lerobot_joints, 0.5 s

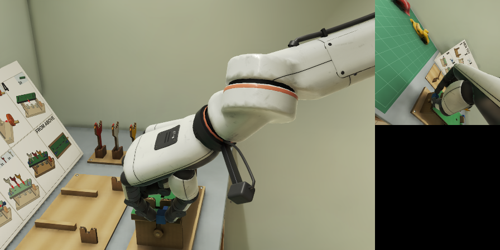R joints -30 -17 124 -56 56 20, 504 119 130, 8 -35 -93, 99 16 3, 0, tips 21 55 175, 22 89 178, 9 64 89, -15 61 79, -31 59 72. Torso joints 316. Base. Camera 301 630 534, 27 -87 -41, -96 -29 -1
{"j1.pos": -29.8, "j2.pos": -17.1, "j3.pos": 123.5, "j4.pos": -55.9, "j5.pos": 56.2, "j6.pos": 20.1, "grip.pos": 0, "thumb_x.pos": 20.7, "thumb_y.pos": 55.5, "thumb_z.pos": 175.3, "index_x.pos": 22.2, "index_y.pos": 88.8, "index_z.pos": 177.6, "middle_x.pos": 9.2, "middle_y.pos": 64.3, "middle_z.pos": 88.7, "ring_x.pos": -14.6, "ring_y.pos": 60.9, "ring_z.pos": 79.3, "little_x.pos": -31.2, "little_y.pos": 59.4, "little_z.pos": 72.0, "t1.pos": 316.5, "forward.pos": 0.0, "left.pos": 0.0, "turn_left.pos": 0.0}

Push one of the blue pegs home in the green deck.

{"j1.pos": -29.5, "j2.pos": -17.2, "j3.pos": 123.8, "j4.pos": -55.8, "j5.pos": 55.8, "j6.pos": 20.1, "grip.pos": 0, "thumb_x.pos": 21.6, "thumb_y.pos": 60.4, "thumb_z.pos": 173.9, "index_x.pos": 22.8, "index_y.pos": 83.1, "index_z.pos": 176.3, "middle_x.pos": 9.0, "middle_y.pos": 63.8, "middle_z.pos": 89.2, "ring_x.pos": -15.0, "ring_y.pos": 61.4, "ring_z.pos": 78.9, "little_x.pos": -30.1, "little_y.pos": 58.6, "little_z.pos": 72.8, "t1.pos": 316.5, "forward.pos": -0.1, "left.pos": 0.0, "turn_left.pos": 0.0}
